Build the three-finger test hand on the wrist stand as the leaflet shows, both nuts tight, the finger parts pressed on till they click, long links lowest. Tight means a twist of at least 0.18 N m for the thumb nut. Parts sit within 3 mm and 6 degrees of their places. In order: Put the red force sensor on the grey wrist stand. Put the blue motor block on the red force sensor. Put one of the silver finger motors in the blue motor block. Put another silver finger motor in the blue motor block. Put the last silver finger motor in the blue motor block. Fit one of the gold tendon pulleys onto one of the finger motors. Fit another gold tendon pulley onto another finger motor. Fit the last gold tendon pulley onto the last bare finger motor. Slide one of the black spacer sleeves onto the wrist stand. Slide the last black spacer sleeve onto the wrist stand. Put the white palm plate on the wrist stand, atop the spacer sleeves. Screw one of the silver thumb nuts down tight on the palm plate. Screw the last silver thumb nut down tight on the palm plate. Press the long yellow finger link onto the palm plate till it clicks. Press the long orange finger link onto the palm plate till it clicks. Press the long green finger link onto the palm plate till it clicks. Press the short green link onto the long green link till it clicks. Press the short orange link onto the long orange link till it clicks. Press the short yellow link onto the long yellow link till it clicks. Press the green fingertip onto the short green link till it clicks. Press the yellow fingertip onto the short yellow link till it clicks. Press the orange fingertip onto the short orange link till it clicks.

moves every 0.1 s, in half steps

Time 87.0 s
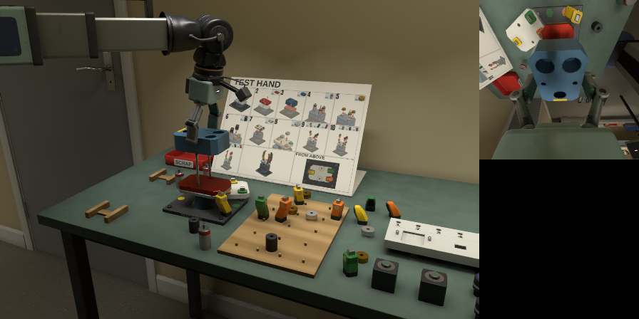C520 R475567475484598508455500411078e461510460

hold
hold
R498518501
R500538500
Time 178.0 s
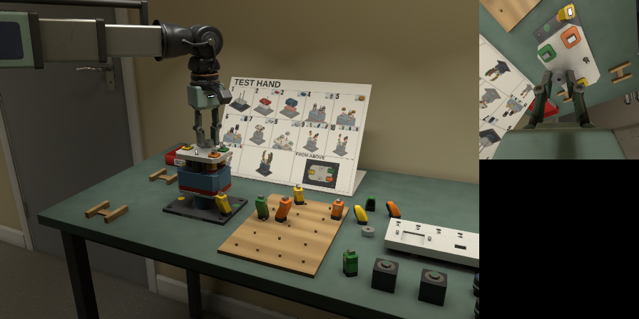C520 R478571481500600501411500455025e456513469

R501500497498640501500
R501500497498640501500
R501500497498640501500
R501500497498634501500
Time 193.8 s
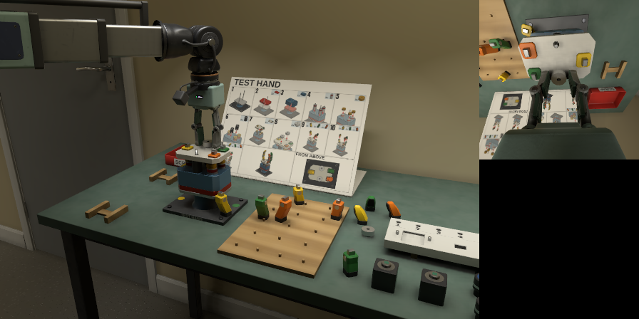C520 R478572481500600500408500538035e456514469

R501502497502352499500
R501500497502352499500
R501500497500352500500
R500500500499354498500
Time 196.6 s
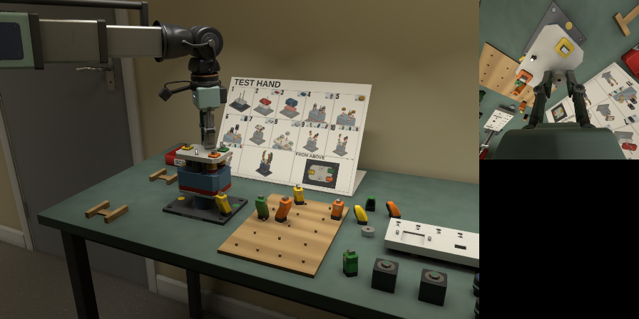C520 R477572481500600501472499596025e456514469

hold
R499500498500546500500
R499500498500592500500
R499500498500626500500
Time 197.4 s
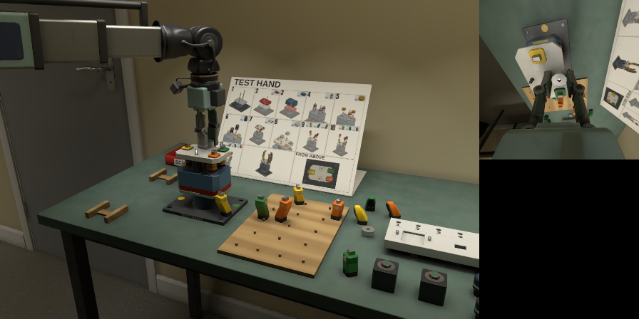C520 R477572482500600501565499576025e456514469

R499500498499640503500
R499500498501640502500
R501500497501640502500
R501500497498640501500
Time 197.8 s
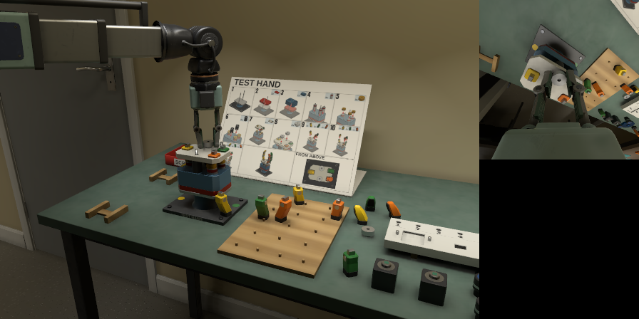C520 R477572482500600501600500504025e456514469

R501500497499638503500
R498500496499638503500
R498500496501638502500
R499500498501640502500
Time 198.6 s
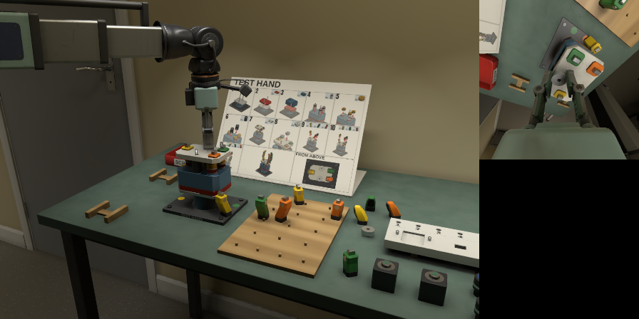C520 R478572482500600500499500400025e456514469

R498498496500636500500
R499500498500638500500
R497500499500638500500
R497500499500638500500
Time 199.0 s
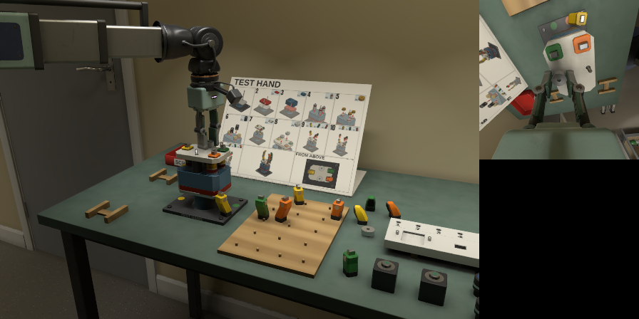C520 R478572481500600500427500432025e456514469

R497500499501636502500
R499500498501636502500
R499500498501638502500
R501498497498638501500
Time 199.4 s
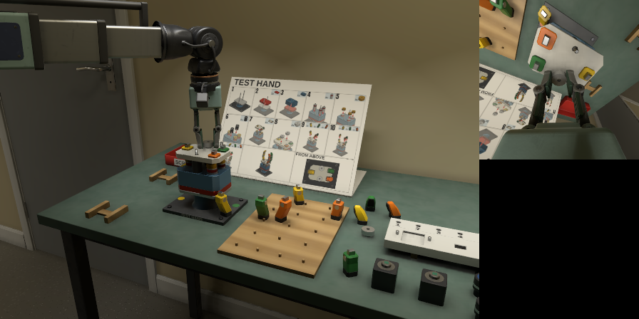C520 R478572481500600501400500506025e456514469

R501498497498634501500
R501498497499610503500
R501498497501580502515
R501498497500546500510
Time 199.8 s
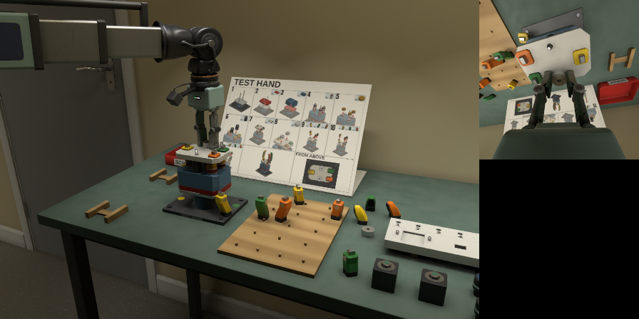C520 R477572481500600501426499567025e456514469

hold
hold
R500502500
hold
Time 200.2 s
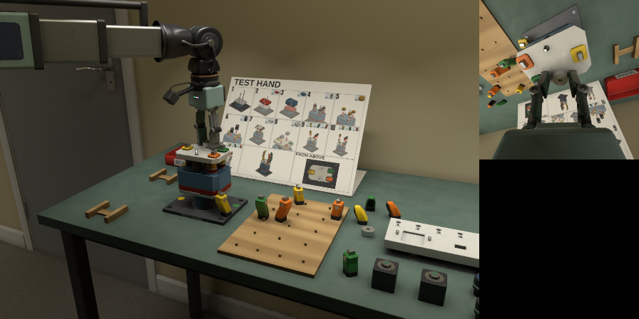C520 R478572481500600501433500574035e456514468

hold
hold
R501500502500452500500
R501500502500402500500
R501500502500366500500
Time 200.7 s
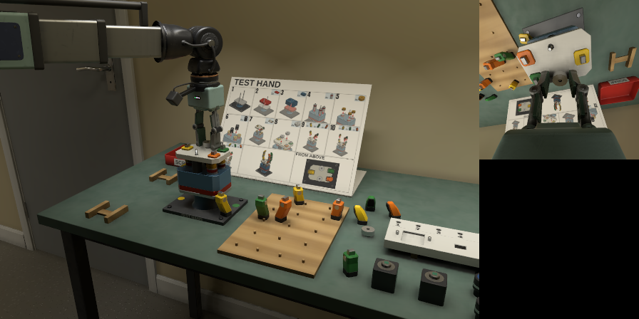C520 R478572481500600501418500557035e456514469

R499500503500356500500
R499500503500354500500
R499500503500352500500
R499500503500352500500
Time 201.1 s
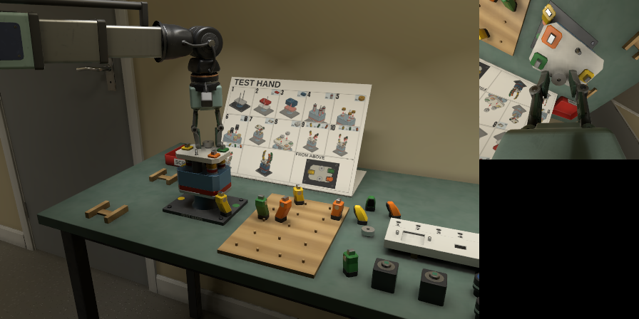C520 R478572481500600500403500475035e456514469

R500500500500352500500
R500500500500352500500
R500500500500352500500
R500500500500354500500
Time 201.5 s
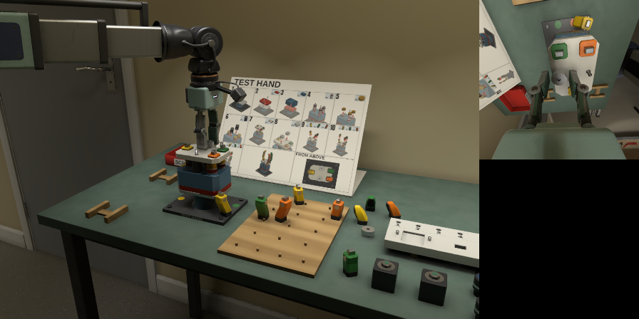C520 R478572482500600500457500410035e456514469

R498500501500354500500
R500500500500352500500
R500500500500352500500
R500502500500352500500
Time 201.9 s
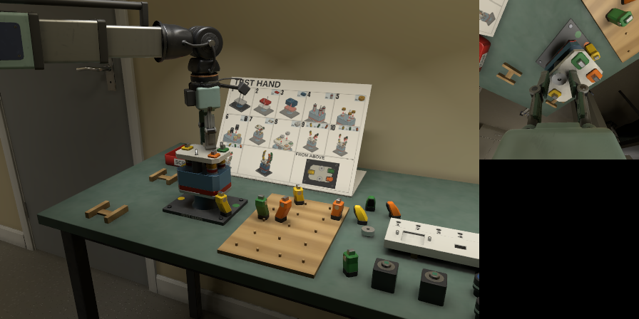C520 R478572482500600500542500409035e456514469

R500502500500354500500
R501502502500352500500
R503500501500352500500
R503498501500352500500
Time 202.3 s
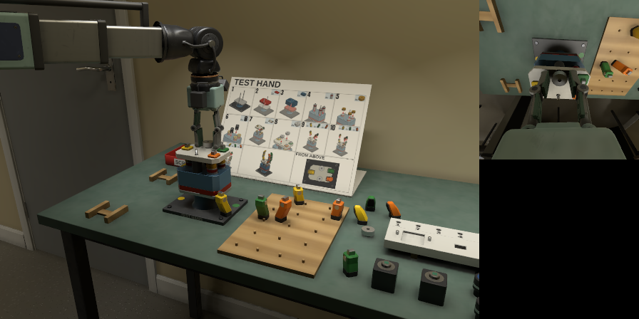C520 R477572482500600500596500473035e456514469

R500498500500354500500
R500498500500354500500
R498500501500352500500
R500500500502352499500
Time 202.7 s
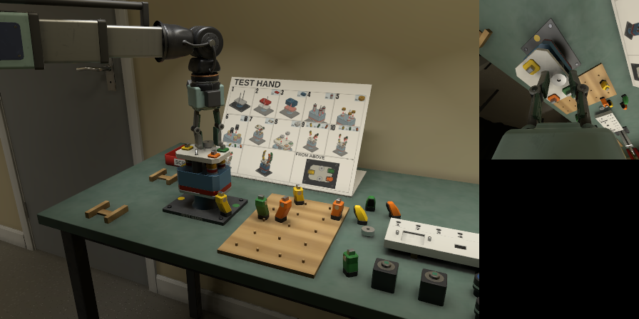C520 R477572482500600500583500556035e456514470

R500500500502352499500
R500500500502354499500
R500500500500358500500
R500500500500384500500
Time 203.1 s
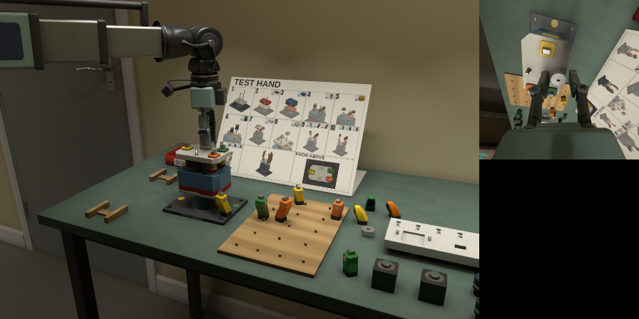C520 R477572482500600501511499599035e456514469

R500502500500416500465
R500502500500452500500
hold
hold
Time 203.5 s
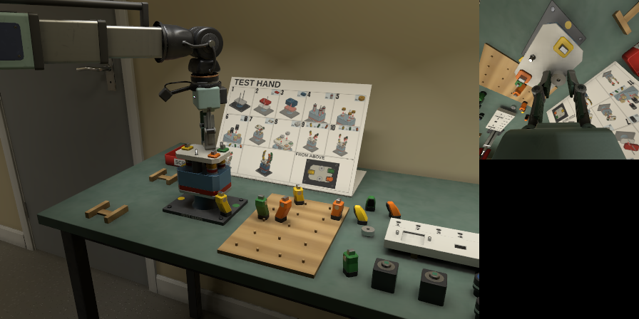C520 R478572481500600500473500596026e456514469

hold
hold
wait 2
R501500502500542500500
R501500502500584500500
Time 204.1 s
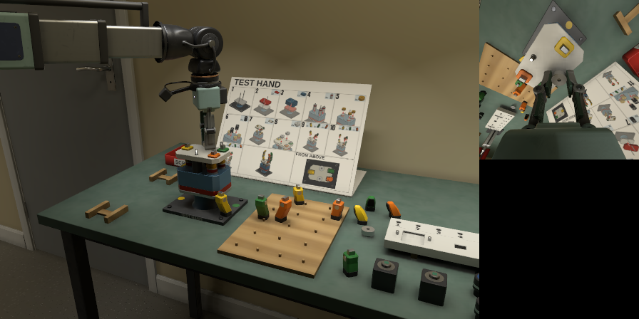C520 R477572481500600500476500597025e456514469

R502500504500618500500
R502500504500626500500
R500500504500628500500
R499500503500630500500
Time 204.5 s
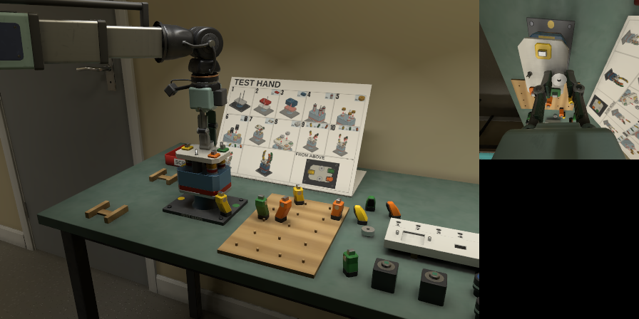C520 R477572482500600500544500590025e456514469

R499498503500630500500
R499498503500630500500
R499498503500630500500
R498498505500630500500
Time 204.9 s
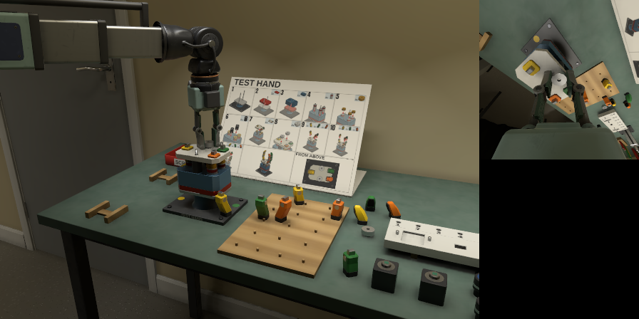C520 R477572482500600500594500535025e456514469

R500498504500630500500
R500498504500626500500
R499498503502606499500
R499498503502584499500
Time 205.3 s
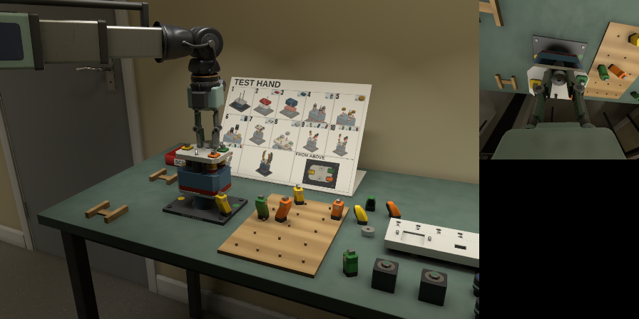C520 R478572482500600499593500464025e456514469

R499498503502568499500
R499498503500564500500
R499498503500562500500
R497498503500562500500
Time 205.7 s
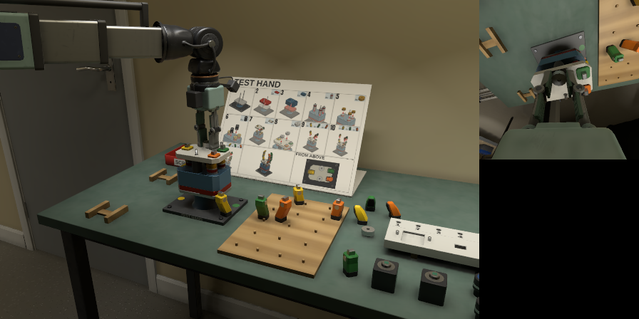C520 R478573482500600500573500432025e456514469

R499498503500560500500
R499496503500560500500
R499496503500560500500
R498496501500562500500
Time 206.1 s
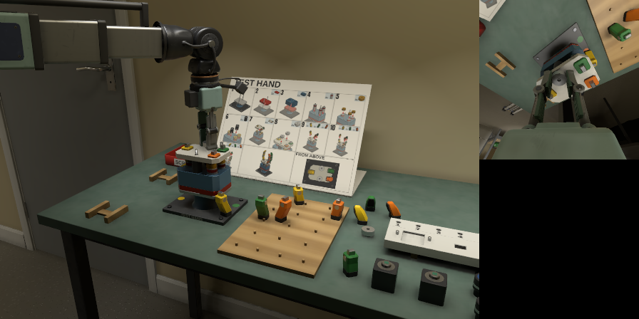C520 R478573482500600500546500411025e456514469

R500496500500562500500
R500496500500560500500
R500496500500548500500
R500496500500536500500
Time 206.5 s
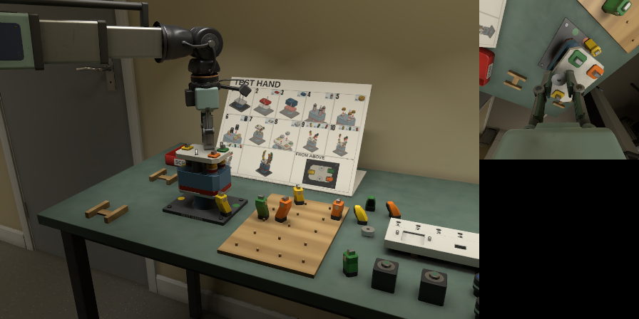C520 R478573482500600500514500401025e456514469

R500500500500496500500
hold
hold
hold
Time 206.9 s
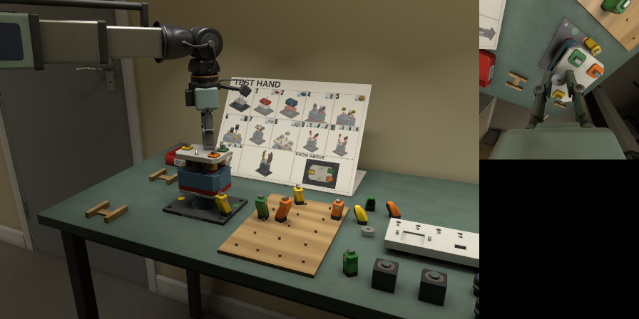C520 R478573482500600500515500401025e456514469

hold
R500500500500528500500
R500500500500554500500
R498500501500554500500
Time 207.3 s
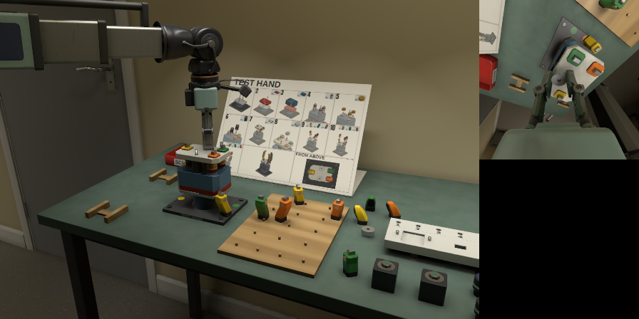C520 R478573482500600500504500400025e456514469

hold
hold
R500500500500506500500
hold
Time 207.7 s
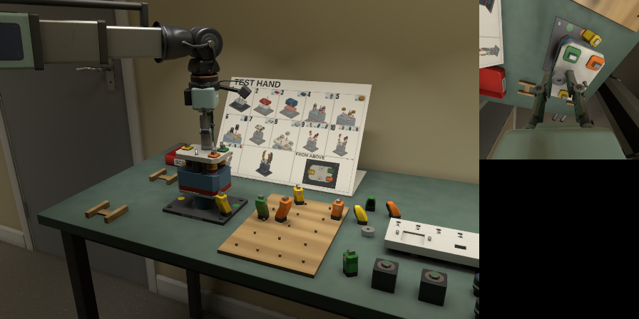C520 R478573482500600500490500400025e456514469

hold
hold
R500500500500502500515
R500500500500502500510
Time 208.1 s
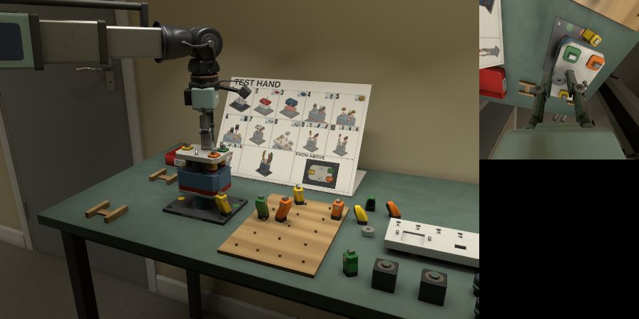C520 R478573482500600500490500401033e456514469

hold
hold
hold
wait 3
R506468498
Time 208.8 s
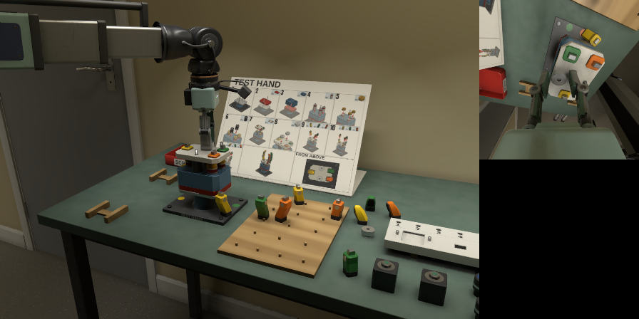C520 R478573482500600500489500401035e456514469

R516440491500498500506
R545438477500492500500
R573464462500486500500
R603502450500482500500
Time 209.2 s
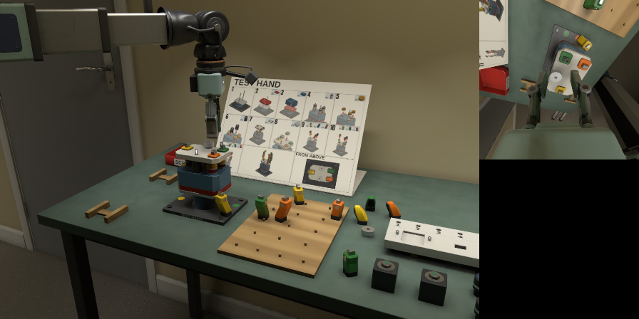C520 R484564479500600500493500400041e461507467

R621528442500480500500
R631544440500478500500
R636550441500476500500
R636548436500476500500
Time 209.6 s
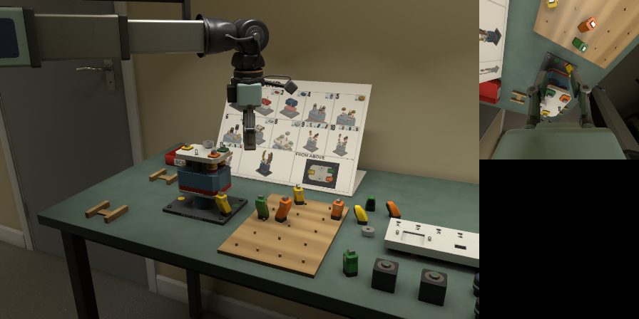C520 R505570469499600500505500400041e482512459

R633544433499478498500
R631542434499478498500
R628546437499478498500
R629546439500476500500
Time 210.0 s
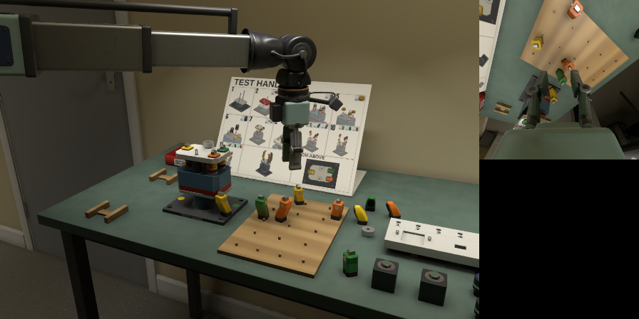C520 R528578457500600500519500402041e504519450

R630546438500476500500
R630546437499478498500
R628548437499478498500
R612556441499480498500
